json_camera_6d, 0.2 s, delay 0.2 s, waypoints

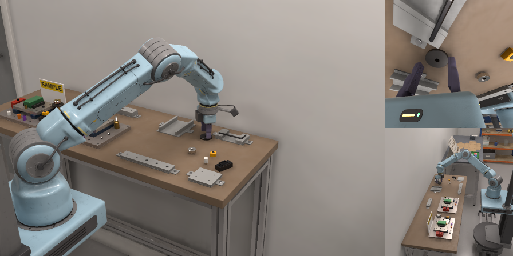R 56 23 1605, 1 90 43, 26 42 -87, 53. Base. Camera 743, 0 -90 -43
{"arm": {"position": [0.056, 0.023, 1.605], "rotation": [0.966, -0.119, 0.229, 0.258, 0.418, -0.871], "gripper": 0.053}, "base": [0.000, 0.000, 0.000]}

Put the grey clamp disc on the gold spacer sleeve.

{"arm": {"position": [0.056, 0.033, 1.609], "rotation": [0.967, -0.118, 0.226, 0.255, 0.417, -0.872], "gripper": 0.053}, "base": [0.000, 0.000, 0.000]}
